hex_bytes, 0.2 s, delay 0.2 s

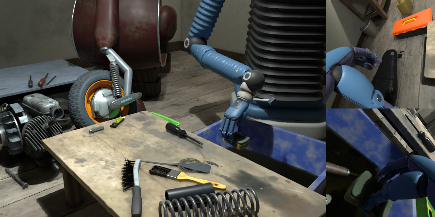R 282 605 1178, 0 100 0, -77 0 -64, 43, tips 15 8 144, 24 67 143, 6 65 142, -10 63 139. L 484 116 788, 0 100 0, 10 0 99, 116, tips 15 27 139, 23 -111 142, 6 -111 142, -11 -112 137. Camera 770, 0 38 93, 100 1 0

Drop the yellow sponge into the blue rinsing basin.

8018059EC800800800C24800800800800800800800800800800800800800800800800800800000800800800800800800800800800800800800
